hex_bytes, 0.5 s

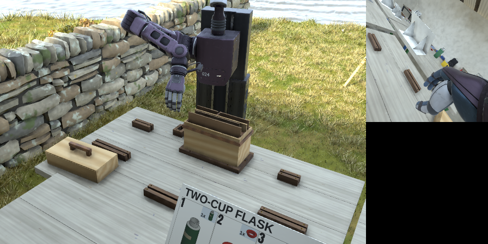R -14 625 1225, -2 99 -12, -18 -12 -98, 36, tips 13 15 105, 18 63 105, 3 64 106, -10 64 102, -23 65 92. Base. Camera 893, 0 49 87, 100 -1 0

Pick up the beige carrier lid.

3C78A79528267ED8F1825800800800800800800800800800800800800800800800800800800
